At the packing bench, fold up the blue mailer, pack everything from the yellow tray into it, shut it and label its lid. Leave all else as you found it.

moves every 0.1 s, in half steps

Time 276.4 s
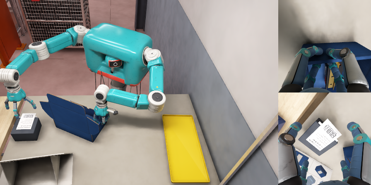C544 R357725437498600494599503511122t500432623i567500623m500568623r432500623e367682512 L462752440494599486540489409010t500514622i514500622m500490623r489500622e537703439

hold
hold
L501502502
L501508502
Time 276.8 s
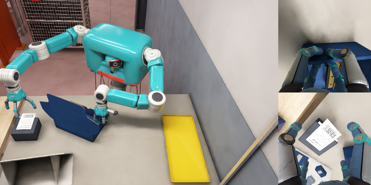C544 R357725437498600493599503511122t500432623i567500623m500568623r432500623e367682512 L462752440494599486540489409010t500513622i514500622m500490622r489500622e537703439

L501512502t500481487i471499479m500527478r527499479
L501516502t500478485i468499475m500530474r530499475
L501520502t500476483i465499472m500533471r533499472
Lt500475482i464499470m500534469r534499470
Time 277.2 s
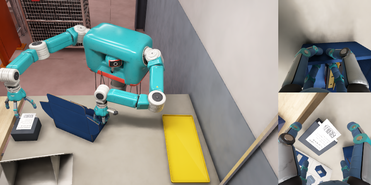C544 R357725438498600493599503511122t500432623i567500623m500568623r432500623e367682512 L462753440493599485540489409010t500513622i514500622m500490622r489500622e537703440

L501522502
hold
hold
R516500495t500497500i503500500m500503500r497500500
